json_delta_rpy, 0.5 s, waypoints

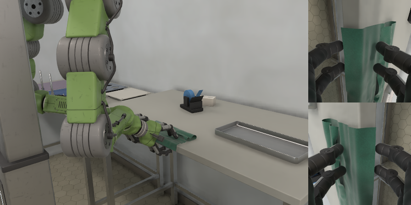R 400 -84 878, 82 0 -57, -57 0 -82, 43, tips 19 -29 147, 18 30 146, -18 30 147, -18 -29 147. L 400 76 876, 82 0 -58, 58 0 82, 44, tips 19 30 147, 18 -30 147, -18 -30 147, -18 30 147. Base. Camera -253 -847 1321, 59 76 -27, 78 -62 -4

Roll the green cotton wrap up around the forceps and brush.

{"right": {"position": {"x": -0.2, "y": -0.7, "z": 27.7}, "rotation": {"roll": 0.3, "pitch": 3.1, "yaw": 0.0}, "thumb": {"thumb_x": 0.0, "thumb_y": -0.1, "thumb_z": 0.0}, "index": {"index_x": 0.0, "index_y": -0.7, "index_z": -0.1}, "middle": {"middle_x": 0.0, "middle_y": -0.7, "middle_z": -0.1}, "ring": {"ring_x": 0.0, "ring_y": -0.1, "ring_z": -0.1}}, "left": {"position": {"x": -1.7, "y": -0.2, "z": 29.8}, "rotation": {"roll": -0.3, "pitch": 2.9, "yaw": -0.1}, "grip": 0.34, "thumb": {"thumb_x": 0.0, "thumb_y": -0.8, "thumb_z": -0.1}, "index": {"index_x": 0.0, "index_y": 0.8, "index_z": -0.1}, "middle": {"middle_x": 0.0, "middle_y": 0.4, "middle_z": -0.1}, "ring": {"ring_x": 0.0, "ring_y": -0.2, "ring_z": -0.1}}, "base": {"forward": 0.2, "left": 0.0, "turn_left": 0.0}}
